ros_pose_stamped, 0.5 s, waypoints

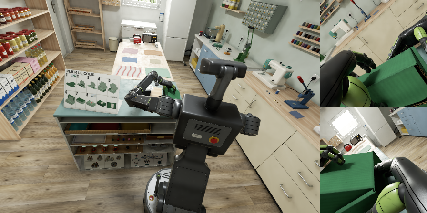R 460 132 914, 34 92 -22, 94 -32 11, 96, tips 15 -12 123, 21 107 124, 4 107 126, -13 107 122, -28 104 102. L 516 234 981, 11 -30 -95, -29 91 -31, 71, tips 15 -4 124, 24 -91 125, 6 -91 125, -10 -40 66, -22 -39 60. Base. Camera -583 192 1701, 77 7 -63, 19 -97 12
right_pose: {position: {x: 0.4604, y: 0.1321, z: 0.9144}, orientation: {x: -0.614, y: -0.482, z: -0.532, w: 0.328}}
right_gripper: {position: 0.0960}
right_thumb: {thumb_x: 0.0148, thumb_y: -0.0119, thumb_z: 0.1231}
right_index: {index_x: 0.0210, index_y: 0.1074, index_z: 0.1235}
right_middle: {middle_x: 0.0038, middle_y: 0.1066, middle_z: 0.1256}
right_ring: {ring_x: -0.0127, ring_y: 0.1069, ring_z: 0.1215}
right_little: {little_x: -0.0284, little_y: 0.1041, little_z: 0.1024}
left_pose: {position: {x: 0.5163, y: 0.2344, z: 0.9805}, orientation: {x: -0.151, y: 0.976, z: -0.157, w: 0.030}}
left_gripper: {position: 0.0714}
left_thumb: {thumb_x: 0.0147, thumb_y: -0.0043, thumb_z: 0.1241}
left_index: {index_x: 0.0237, index_y: -0.0906, index_z: 0.1253}
left_middle: {middle_x: 0.0062, middle_y: -0.0907, middle_z: 0.1255}
left_ring: {ring_x: -0.0100, ring_y: -0.0400, ring_z: 0.0664}
left_little: {little_x: -0.0216, little_y: -0.0393, little_z: 0.0596}
base: {forward: 0.0000, left: 0.0000, turn_left: 0.000}

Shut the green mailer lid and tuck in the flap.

right_pose: {position: {x: 0.4590, y: 0.1346, z: 0.9148}, orientation: {x: -0.611, y: -0.486, z: -0.530, w: 0.330}}
right_gripper: {position: 0.0955}
right_thumb: {thumb_x: 0.0148, thumb_y: -0.0121, thumb_z: 0.1234}
right_index: {index_x: 0.0220, index_y: 0.1003, index_z: 0.1265}
right_middle: {middle_x: 0.0038, middle_y: 0.1065, middle_z: 0.1257}
right_ring: {ring_x: -0.0126, ring_y: 0.1060, ring_z: 0.1214}
right_little: {little_x: -0.0288, little_y: 0.1037, little_z: 0.1028}
left_pose: {position: {x: 0.5163, y: 0.2258, z: 0.9666}, orientation: {x: -0.152, y: 0.981, z: -0.115, w: 0.027}}
left_gripper: {position: 0.0576}
left_thumb: {thumb_x: 0.0168, thumb_y: -0.0083, thumb_z: 0.1251}
left_index: {index_x: 0.0238, index_y: -0.0907, index_z: 0.1253}
left_middle: {middle_x: 0.0061, middle_y: -0.0913, middle_z: 0.1254}
left_little: {little_x: -0.0215, little_y: -0.0393, little_z: 0.0595}
base: {forward: -0.0003, left: 0.0001, turn_left: 0.000}
